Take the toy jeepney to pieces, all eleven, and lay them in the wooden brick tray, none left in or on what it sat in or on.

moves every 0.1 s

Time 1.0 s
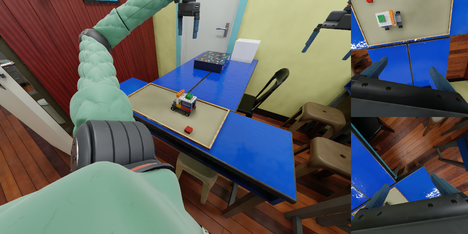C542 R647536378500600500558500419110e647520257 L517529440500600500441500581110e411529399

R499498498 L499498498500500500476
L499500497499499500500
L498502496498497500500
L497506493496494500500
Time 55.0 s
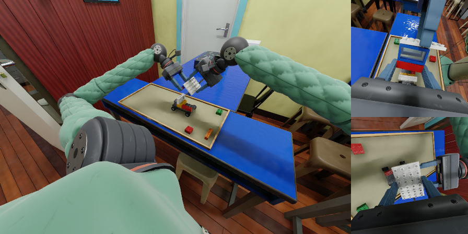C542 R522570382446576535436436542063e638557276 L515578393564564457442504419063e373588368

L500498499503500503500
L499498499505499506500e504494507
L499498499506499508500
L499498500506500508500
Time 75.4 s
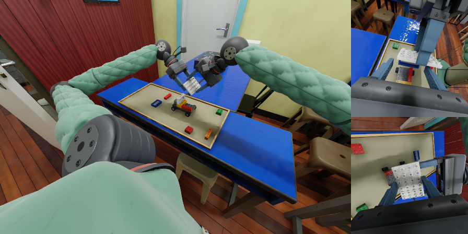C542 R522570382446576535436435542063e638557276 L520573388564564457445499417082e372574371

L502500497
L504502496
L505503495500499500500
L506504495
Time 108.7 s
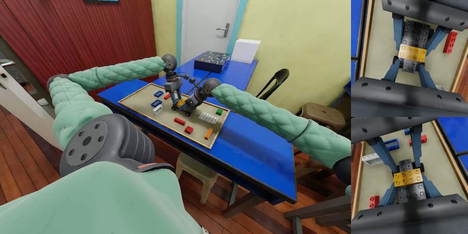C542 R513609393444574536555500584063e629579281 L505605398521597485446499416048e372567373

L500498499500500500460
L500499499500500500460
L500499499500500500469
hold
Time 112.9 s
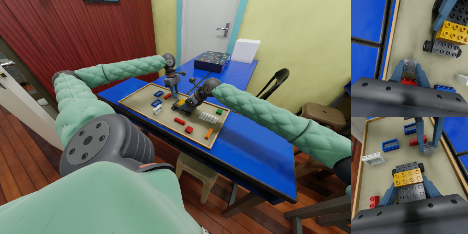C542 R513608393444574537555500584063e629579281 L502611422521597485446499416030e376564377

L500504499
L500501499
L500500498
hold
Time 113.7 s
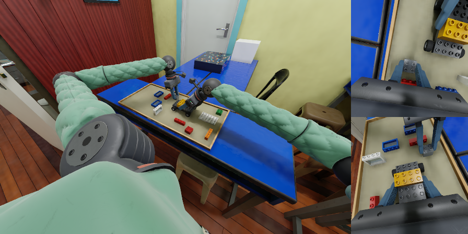C542 R513609393444574537555500584063e629579281 L502613422521597485446499416030e376565377

hold
hold
hold
hold
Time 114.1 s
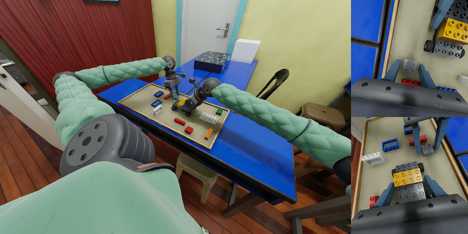C542 R513609393444575536555500584077e629578281 L502613422521597485446499416048e376565377

hold
hold
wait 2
R500499498 L499496499
L499494499
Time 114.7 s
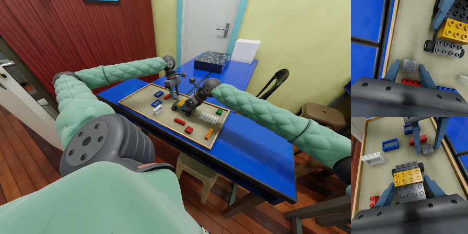C542 R513609393444575536555500584074e629578281 L502612422521597485446499416048e376565376

R502500497 L500489499
R503500497 L500486498
R504501496 L500483497
R504500496 L500483494500500500532
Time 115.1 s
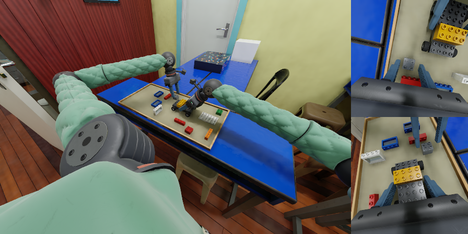C542 R514610392444575536555500584074e630579280 L502607422521597485446499416048e376565377

R504500496 L501483490500500499500
R504500496 L501483485499500499500
R503500497 L502484481499500499500e500503500
R502500497e499501501 L503485479499500498500e500504499
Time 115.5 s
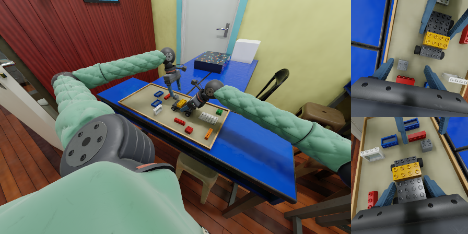C542 R515610391444575537555500584074e631579279 L503601416523596484446499416080e375565376

R500499498 L504487478e499504499
L504489478499500498500
L505493477
R500498499500500500460 L506496477498500498500
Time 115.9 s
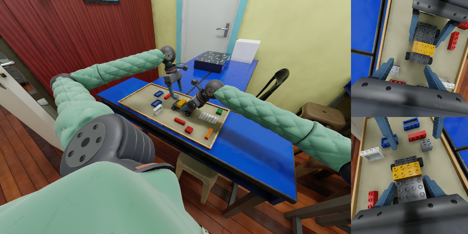C542 R515610391444575536555500584074e632579279 L505597407525595483446500416080e374567374

R500498499500500500460 L508497477
R500499499500500500460 L508498478499500498500
R500499499501500500490 L507498479499500498500
R500499499500500500490 L506500481e501503501
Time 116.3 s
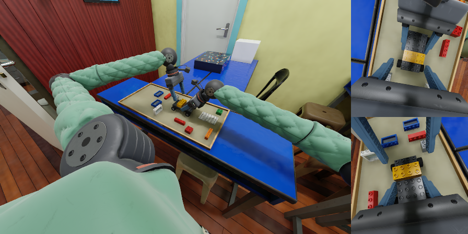C542 R516610391444575537555500584063e632579279 L508597398528594481446499416080e374566374

R499499499500500500490 L505502486499500499500
R499499499 L504504490
L503506493
L502507496
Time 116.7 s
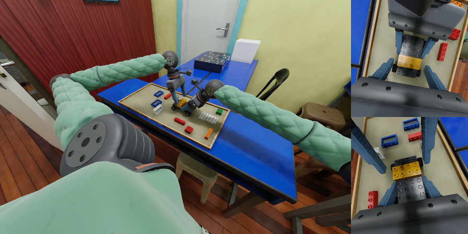C542 R516610391444575536555500584063e632579279 L510600395528594481446499416080e374567374

L502508498
L502508498
L502507497
L502506497
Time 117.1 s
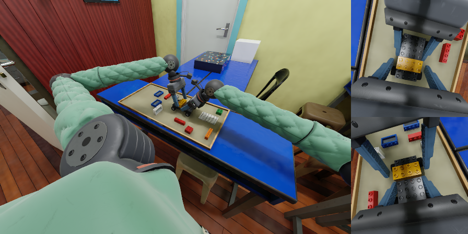C542 R516610391444575536555500584063e632579279 L511604394528594481446499416080e374566374

L501504498
L500502498
hold
L500499499
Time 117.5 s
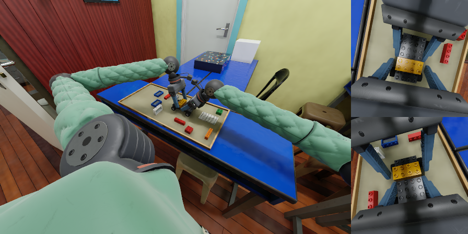C542 R516610391444575536555500584063e632579279 L511605394528594481446499416080e374566374

hold
hold
hold
hold
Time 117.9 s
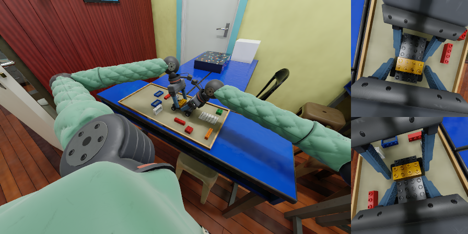C542 R515610391444575536555500584063e632579279 L511605394528594481446499416080e374566374

hold
hold
hold
hold
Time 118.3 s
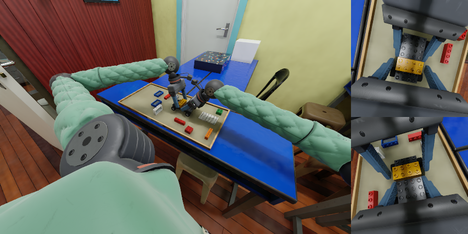C542 R515610391444575536555500584063e632579279 L511605394528594481446499416080e374566374

hold
hold
L500498498500500500460
L500498498500500500460
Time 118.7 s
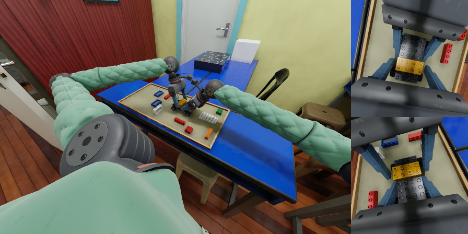C542 R515610391444575536555500584063e632579279 L511605394528594481446499416080e374566374

L500498499500500500460
L500498499500500500460
L500498499500500500490
L500498499500500500490
L499498499500500500490
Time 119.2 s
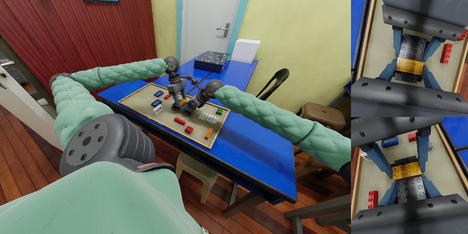C542 R515610391444575536555500584063e632579279 L511605394528594481446499416063e374566374

hold
hold
hold
hold
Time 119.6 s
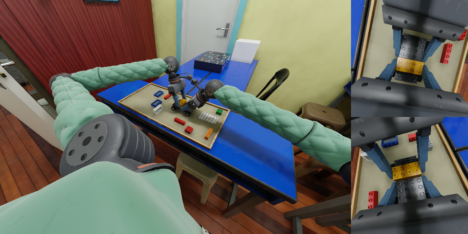C542 R515610391444575536555500584063e632579279 L511605394528594481446499416063e374566374

L500497499499500498500
L500496499498500496500
L499496499497500495500
L499495499497500495500
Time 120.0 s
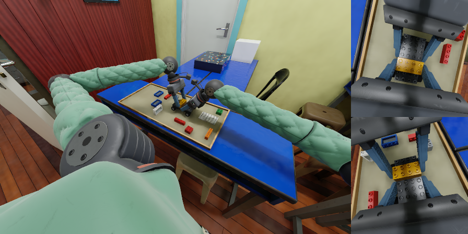C542 R515610391444575536555500584063e632579279 L511605394532592478446499416063e373567373

L499495499497500495500e496507495
L500495499497500495500
L500495499497500495500
L499495499497500495500
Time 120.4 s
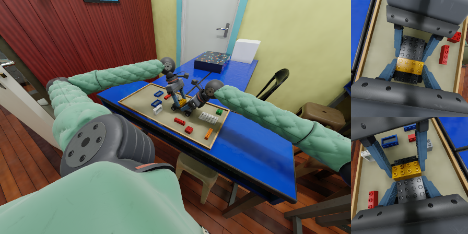C542 R515610391444574537555500584063e632579279 L511605394538589475446499416063e371570370

L499494499
L499493499499500499500
L500492499
L500492499
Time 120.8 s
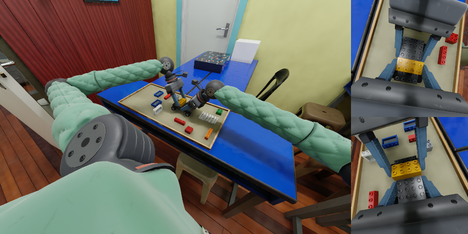C542 R516610391444574537555500584063e632579279 L511603394540587473446499416063e370570370

L499494499
L499495499
L500495499
L500495499
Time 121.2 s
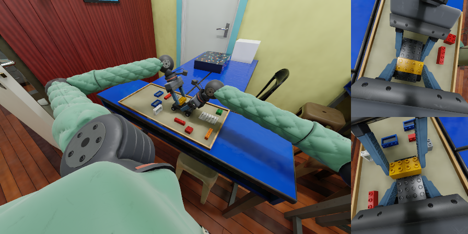C542 R516610391444574536555500584063e632579279 L511601395540587473446499416063e370570370

L500495499
hold
hold
hold
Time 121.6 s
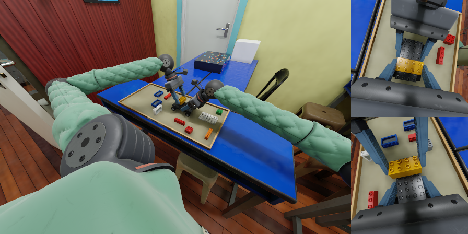C542 R516610391444574536555500584063e632579279 L511601395540587473445499416063e370570370

hold
hold
hold
hold
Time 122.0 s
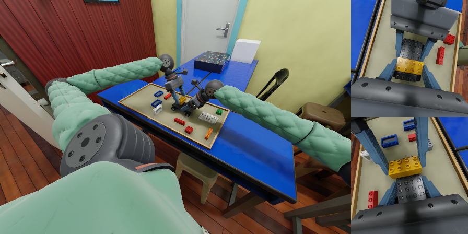C542 R516610391444574537555500584063e632579279 L511601395540587473445499416063e370570370

hold
hold
hold
hold
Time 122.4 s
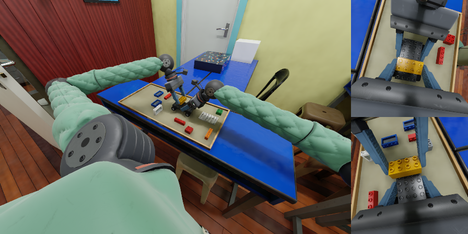C542 R516610391444574536555500584063e632579279 L511601395540587473445499416063e370570370

hold
hold
hold
hold
